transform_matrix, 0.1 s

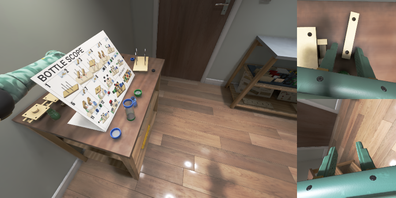R 417 -562 944, 74 -21 -64, -66 -41 -63, 38. L 699 511 776, 20 39 -90, 89 -45 0, 36. Base. Head 3 48. Camera 215 4 1218, 67 3 -74, 5 -100 0
right matrix: 0.131 -0.660 0.740 0.417 -0.888 -0.410 -0.209 -0.562 0.441 -0.629 -0.640 0.944; gripper: 0.038
left matrix: 0.403 0.893 0.199 0.699 0.804 -0.450 0.389 0.511 0.437 0.003 -0.900 0.776; gripper: 0.036
base: 0.000 0.000 0.000
head: 0.052 0.833

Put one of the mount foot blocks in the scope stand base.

left matrix: 0.400 0.893 0.206 0.699 0.804 -0.450 0.389 0.511 0.440 0.010 -0.898 0.776; gripper: 0.000
